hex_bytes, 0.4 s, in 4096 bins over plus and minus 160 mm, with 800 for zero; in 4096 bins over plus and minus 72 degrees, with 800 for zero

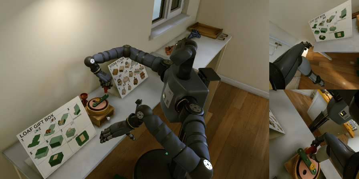R -142 920 1209, -2 100 -1, 99 1 -15, 22, tips 15 26 124, 24 63 126, 6 63 125, -10 42 56, -22 42 51. L -24 817 663, 0 100 0, 100 0 -1, 96, tips 15 28 114, 21 -121 114, 4 -122 115, -13 -122 112, -29 -118 91. Base. Camera 1954, 4 61 79, 100 -7 0

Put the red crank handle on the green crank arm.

8DE8078C87FC80279BEBA800800800800800800800800800800800800800800800800800800800800800000800800800800800800800800800800800800800800800800800800
